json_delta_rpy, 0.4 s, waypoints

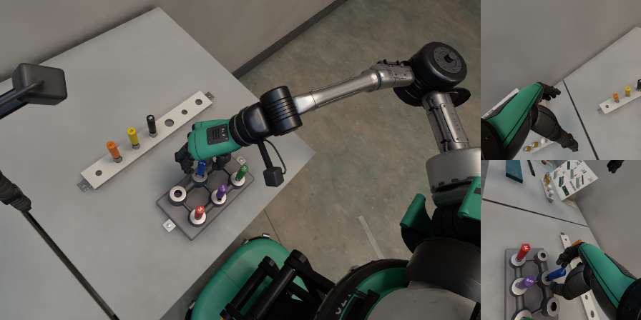R 462 -44 118, 1 2 -100, 67 74 2, 37, tips 15 20 125, 23 73 125, 7 73 126, -10 40 64, -22 39 58. L 587 201 316, 0 0 -100, -100 0 0, 96, tips 15 12 123, 21 -106 124, 4 -106 125, -13 -107 122, -28 -104 102. Camera 344 137 664, 12 -41 -90, -73 -65 20

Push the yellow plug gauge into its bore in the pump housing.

{"right": {"position": {"x": -0.4, "y": -0.1, "z": 43.8}, "grip": 0.38, "thumb": {"thumb_x": 0.1, "thumb_y": 0.1, "thumb_z": 0.1}, "index": {"index_x": -0.1, "index_y": 0.2, "index_z": -0.5}, "middle": {"middle_x": 0.0, "middle_y": 0.7, "middle_z": -0.5}, "ring": {"ring_x": 0.0, "ring_y": 0.0, "ring_z": 1.4}, "little": {"little_x": 1.0, "little_y": 0.0, "little_z": 1.5}}}
